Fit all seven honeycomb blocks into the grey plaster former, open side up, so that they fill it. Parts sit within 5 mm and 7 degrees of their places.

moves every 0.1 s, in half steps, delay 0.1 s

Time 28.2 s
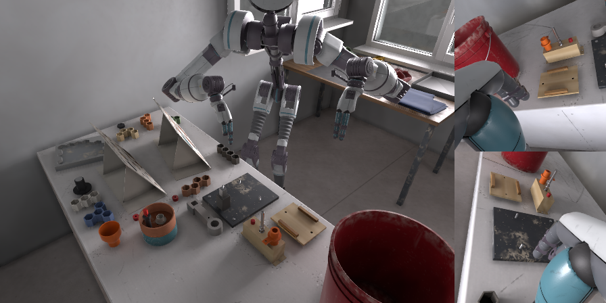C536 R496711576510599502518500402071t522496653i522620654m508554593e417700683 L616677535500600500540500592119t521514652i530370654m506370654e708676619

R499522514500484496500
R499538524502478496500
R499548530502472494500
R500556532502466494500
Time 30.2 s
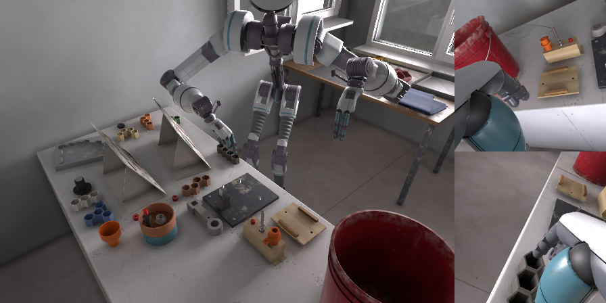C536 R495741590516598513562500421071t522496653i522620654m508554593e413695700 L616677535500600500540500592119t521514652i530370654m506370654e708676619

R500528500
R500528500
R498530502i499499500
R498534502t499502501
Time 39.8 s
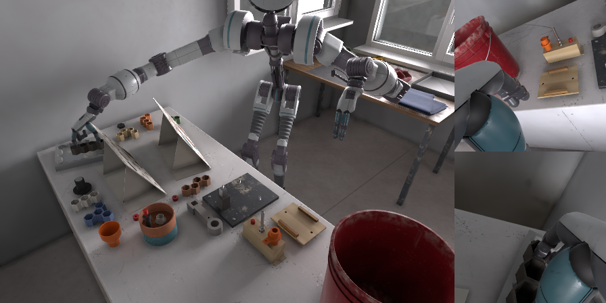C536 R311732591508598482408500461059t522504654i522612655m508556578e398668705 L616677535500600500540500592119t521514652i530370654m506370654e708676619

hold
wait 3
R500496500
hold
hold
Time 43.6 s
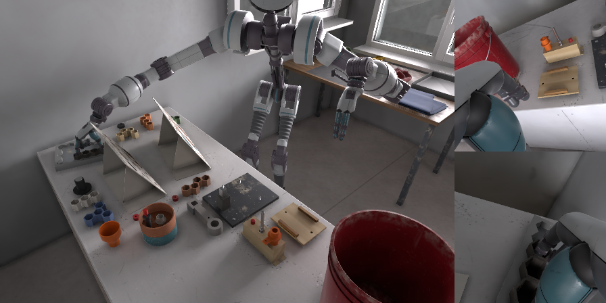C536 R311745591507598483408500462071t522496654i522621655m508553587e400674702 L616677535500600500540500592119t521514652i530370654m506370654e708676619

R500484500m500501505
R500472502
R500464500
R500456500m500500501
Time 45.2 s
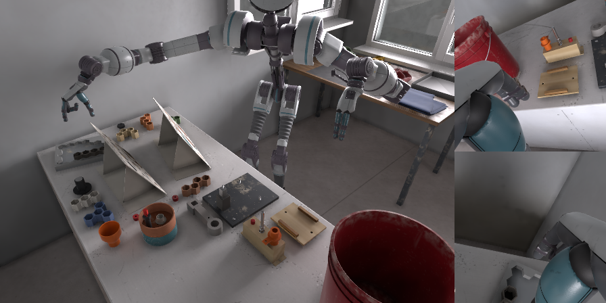C536 R311684593507598482407499462071t522496654i521620655m508554593e393651709 L616677535500600500540500592119t521514652i530370654m506370654e708676619

R500390500
R500392502
R500394504
R500398504
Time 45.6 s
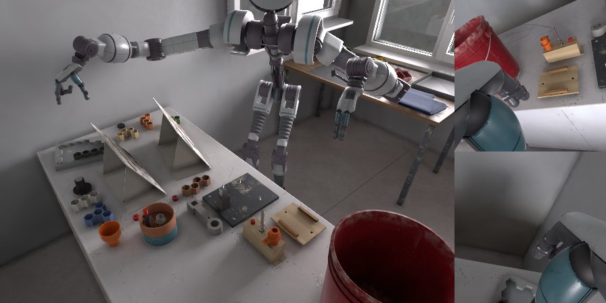C536 R311661593507598482407499462071t522496654i521620655m508554593e392646704 L616678535500600500540500592119t521514652i530370654m506370654e708676619

R500406502
R500422500
R500442500
R500464502500498500500
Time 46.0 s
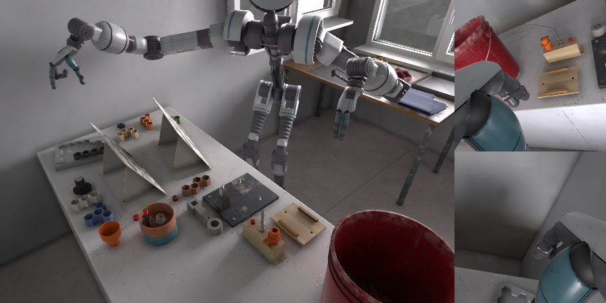C536 R311644593507598482407500462071t522496654i521620655m508554593e391642699 L616677535500600500540500592119t521514652i530370654m506370654e708676619

hold
R500498500
hold
hold
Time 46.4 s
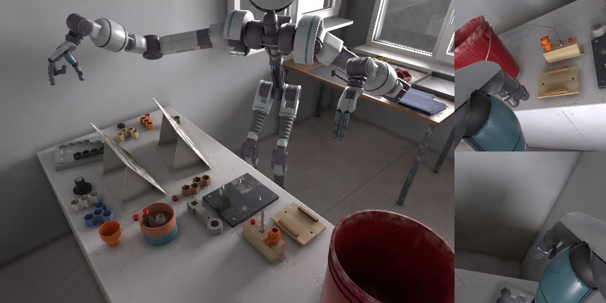C536 R311643594507598482408500461071t522496654i521620655m508554593e390641698 L616677535500600500540500592119t521514652i530370654m506370654e708676620

R500500500
hold
B504500507
B512501518
B521503533
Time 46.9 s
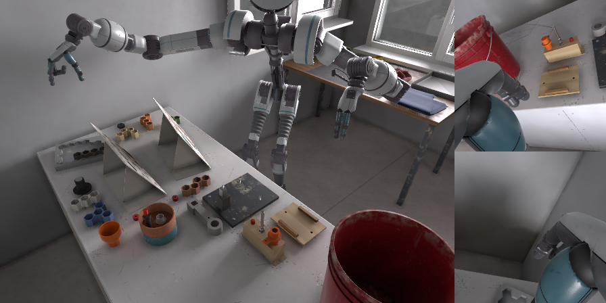C536 R313642588508598481409499459071t522496654i521620655m508554593e390641693 L619677535500600500538500593119t521514652i530370654m506370654e709676621

B529504546
B536505557
B542507566
B546508572
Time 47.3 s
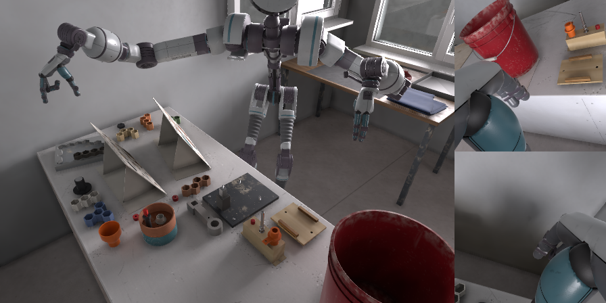C536 R332643526511598483418500443071t522496654i521620655m508554593e388641651 L643677530500600500520500598119t521514652i530370654m506370654e715676630

B548508576
B548508578
B548508577
B546508573
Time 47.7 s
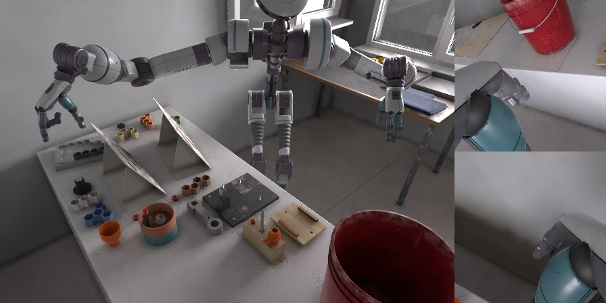C536 R365643465514598487430500428071t522496654i521620655m508554593e397641593 L669677531500600500501500600119t521514652i530370654m506370654e720676645

B542507567
B536506559
B529505548
B522503535
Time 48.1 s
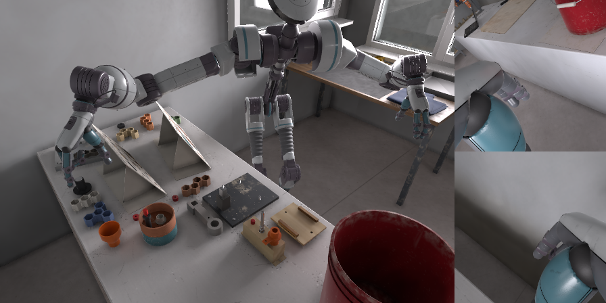C536 R408643415516598490445500416071t522496654i521620655m508554593e414641549 L694678536500600500482500598119t521514652i530370654m506370654e722676658

B514501522
hold
hold
hold
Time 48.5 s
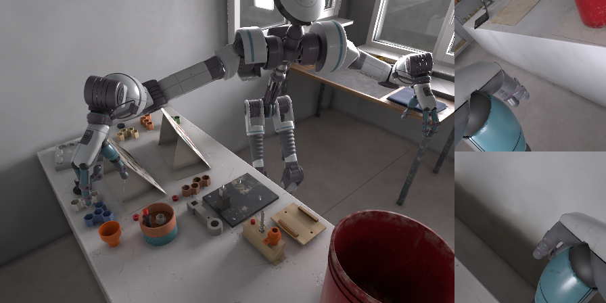C536 R414643409516598490447500415071t522496654i521620655m508554593e418641540 L697678537500600500479500598119t521514652i530370654m506370654e722676660

hold
hold
hold
hold
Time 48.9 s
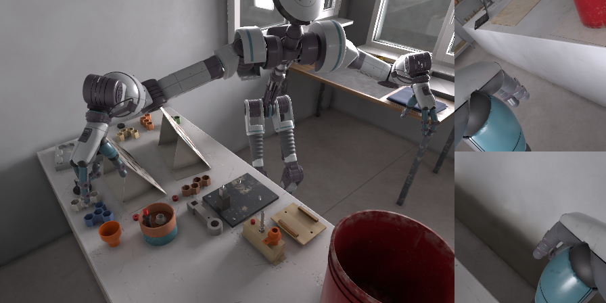C536 R414643410516598489447500415071t522496654i521620655m508554593e418641541 L697678538500600500479500598119t521514652i530370654m506370654e722676660

hold
hold
hold
R498500502t499499500
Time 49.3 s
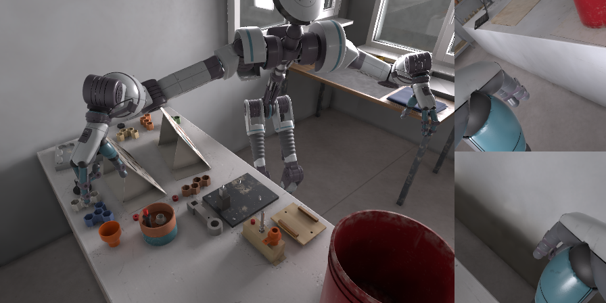C536 R413642410516598489447500415071t522496654i521620655m508554593e418641541 L696677538500600500479500598119t521514652i530370654m506370654e722676660

R487500517502502500500t499502500i500497500
R472502535502504500500t499506500i500494500
R455504554504506500500t500510500i500491500
R447512565506508500500t500510500i500490500
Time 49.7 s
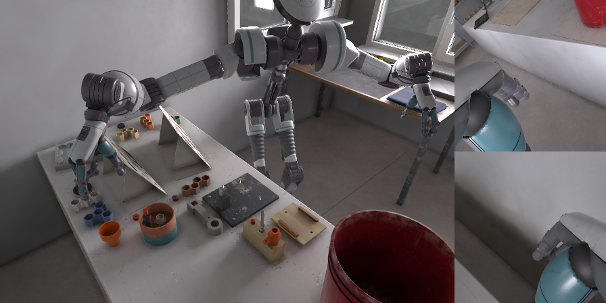C536 R408643416516598491445501417062t521502654i521613655m508554593e414640547 L697678538500600500479500598119t521514652i530370654m506370654e722676660

R440530571506508502500t500509500i500489500
R443550569506508502500t500509500i500489500e449446600
R445562569506508500500t500509500i500496500e451416606
R447566569506508498500t500507500i500496500e461396602
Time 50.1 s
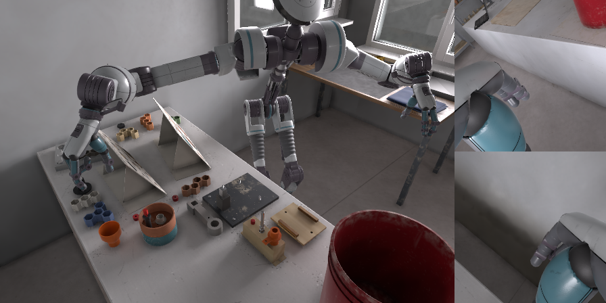C536 R396653430513599494440503420044t521513654i521601655m508554593e403629566 L696678538500600500479500598119t521514652i530370654m506370654e723676660

R447568567504506498500t500499500i500496500e476388589
R445568565504506500500t500507499i501486499m500500497
R443572567506508500500t500500499i500499500m500500501
R441566567504508498500t500503500i500499500m500500501
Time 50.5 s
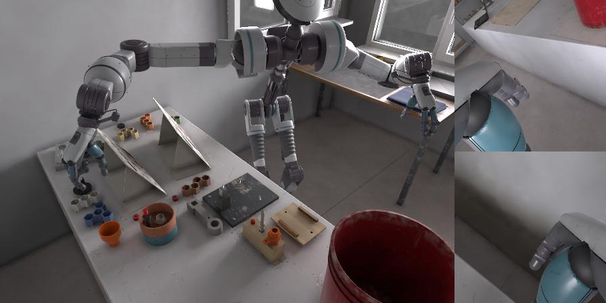C536 R385667444513599497436506423034t521519653i522592655m509554591e400607582 L696677538500600500479500598119t521514652i530370654m506370654e722676660

R441570567504508498500t500499500i500506500
R443570567504508500500i500503500
R445568567506508500500
R447568565506506500500
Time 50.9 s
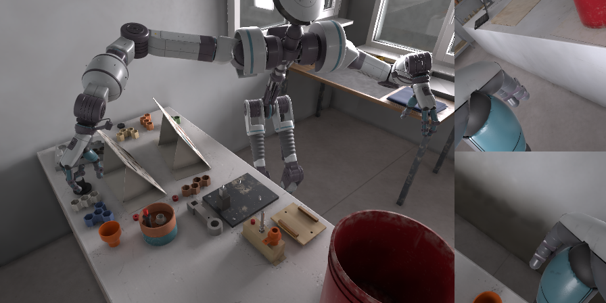C536 R373681459513599499432508427038t521518653i522598655m508554593e400597589 L696677538500600500479500598119t521514652i530370654m506370654e722676660

R447568563506506500500
R447570565506508500500
R447572565506508500500
R449574568506508502500
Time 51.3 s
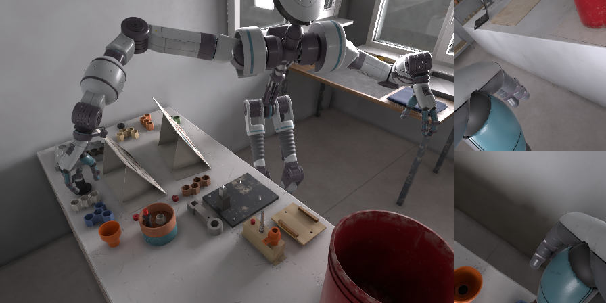C536 R362696472513599503428511431038t521518653i522598655m508554593e401594592 L696677538500600500479500598119t521514652i530370654m506370654e722676660

R449576566504506500500
R449574562504506500500
R447574561506508500500
R449574562506508500500
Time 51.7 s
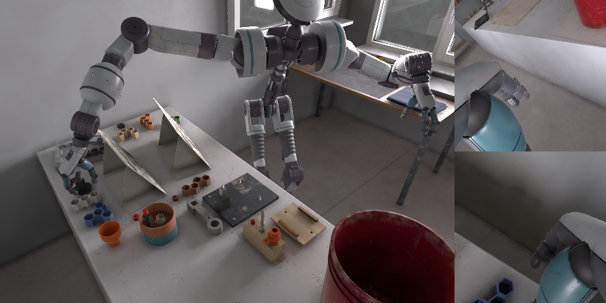C536 R351712486513599506425514435038t521518653i522598655m508554593e400596592 L696677538500600500479500598119t521514652i530370654m506370654e722676660

R447574561506506500500
R447572561506506502500
R449566560504506502500
R455560552504506500500
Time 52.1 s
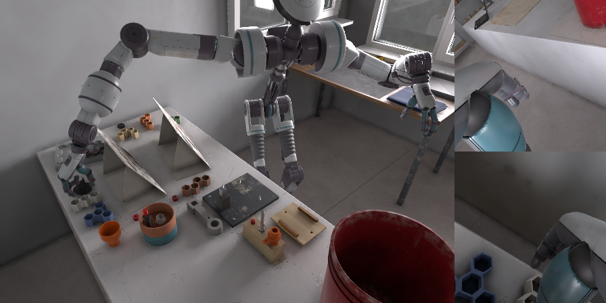C536 R340727498513599509422516439038t521518653i522598655m508554593e399601590 L696677538500600500479500598119t521514652i530370654m506370654e722676660

R466548538
R477536525502504502500
R487520513502502502500
hold
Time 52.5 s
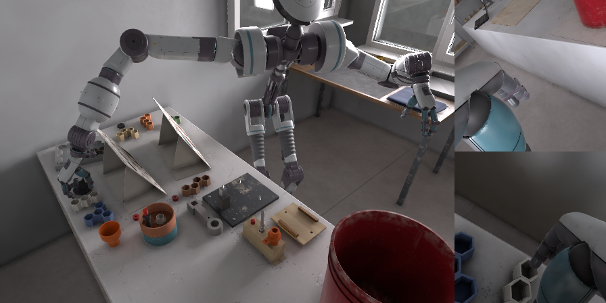C536 R334735504514599510421517441038t521518653i522598655m508554593e399605589 L696677538500600500479500598119t521514652i530370654m506370654e723676660

hold
hold
R502508502
R504518504500502500500
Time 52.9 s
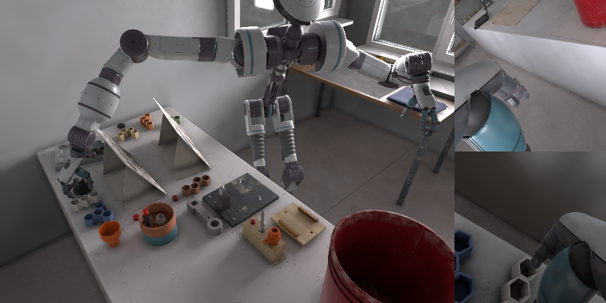C536 R334735505513599510421517441038t521518653i522598655m508554593e399606589 L696677538500600500479500598119t521514652i530370654m506370654e723676660

R504524504
R502524502500502500500
R502528500
R500532498
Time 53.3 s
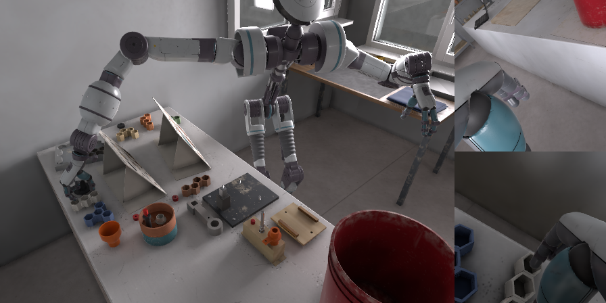C536 R335740505514599510420517443038t521518653i522598655m508554593e399608587 L696677538500600500479500598119t521514652i530370654m506370654e723676660

R500532500
R502530502
R500524502
R500516500
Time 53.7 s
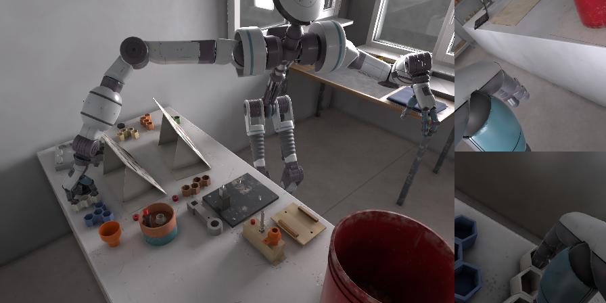C536 R335746505514599510420517443038t521518653i522598655m508554593e399612585 L696677538500600500479500598119t521514652i530370654m506370654e723676660

hold
hold
hold
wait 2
R502502498
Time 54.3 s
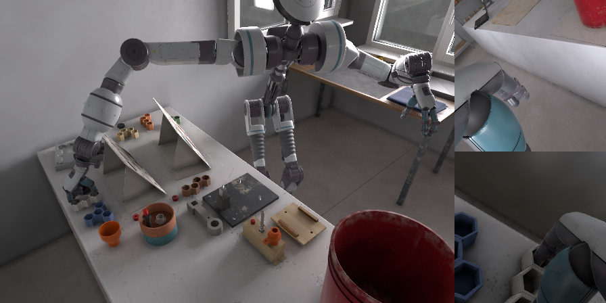C536 R335747505514599510420517443038t521518653i521598655m508554593e399613585 L696677538500600500479500598119t521514652i530370654m506370654e723676660

hold
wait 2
Rt500504500i500496500
Rt500507500i500493500
Rt500510500i500499500
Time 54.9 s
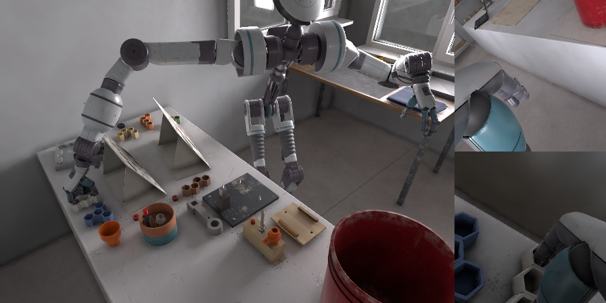C536 R335747505514599510420517443036t521519653i521597655m508554593e399613584 L696677538500600500479500598119t521514652i530370654m506370654e723676660

Rt500501500i500498500
Rt501509498i502489498m500500497
Rt502518496i503477495m500499496
Rt502526494i504474494
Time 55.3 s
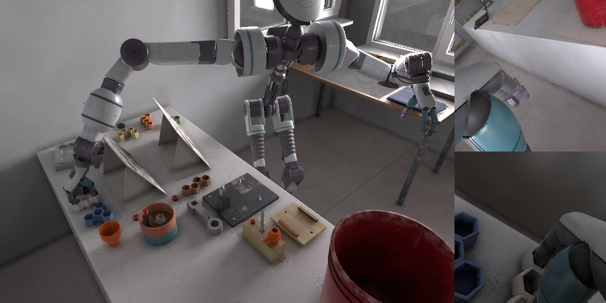C536 R335748505514599510420517443029t521524653i522593654m509554591e399613584 L696677538500600500479500598119t521514652i530370654m506370654e723676660

Rm500500496
R500494500t502528494i504473494m500500496
R500488500m500500496
R500478502m500500496
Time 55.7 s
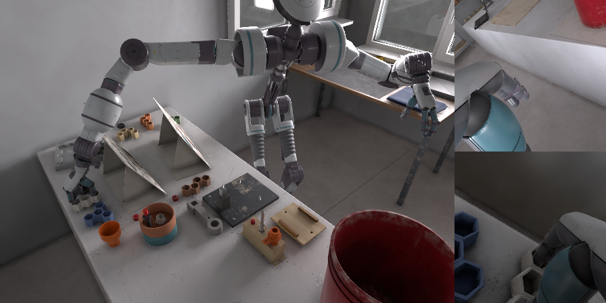C536 R335747505514599510420517443027t522525653i522592654m509554586e399612585 L696677538500600500479500598119t521514652i530370654m506370654e723676660

R500470502t502526494m500500496
R498460500
R500454500m500500497
R494448496500498500500
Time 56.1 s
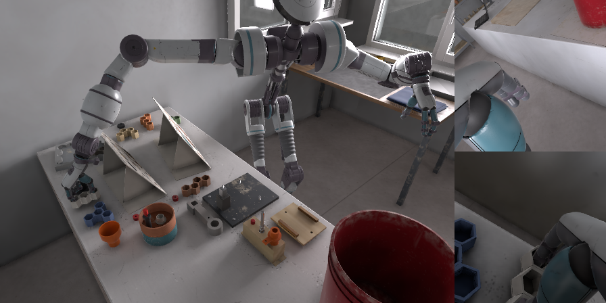C536 R335739505513599510420517443027t522526653i522593654m509554582e399607587 L696677538500600500479500598119t521514652i530370654m506370654e723676660

R481440489500494500500m500501498
R471438483500492498500
R467438480500492498500m500502499
R471446481500492500500
